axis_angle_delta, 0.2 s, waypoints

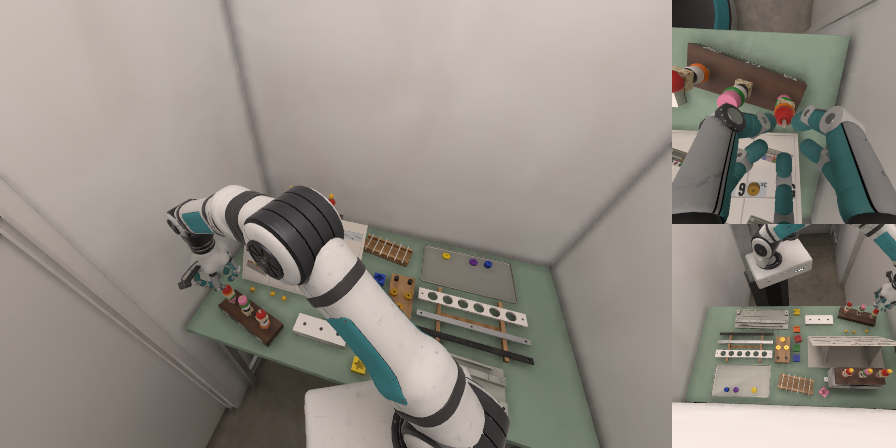R 516 451 182, 0 0 -100, 97 23 0, 36, tips 0 -26 146, 25 -8 147, 15 21 147, -15 21 147, -25 -8 146. Base. Camera 22 178 877, 69 -10 -72, -14 -99 0

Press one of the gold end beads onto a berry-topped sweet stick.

position: 0.0 0.1 0.2; rotation: -0.75 0.66 0.01 0.1; gripper: 3.7; thumb: 0.0 0.1 0.0; index: 0.0 0.0 0.0; middle: 0.0 0.0 0.0; ring: 0.0 0.0 0.0; little: 0.0 0.0 0.0
base: 0.0 0.0 0.0
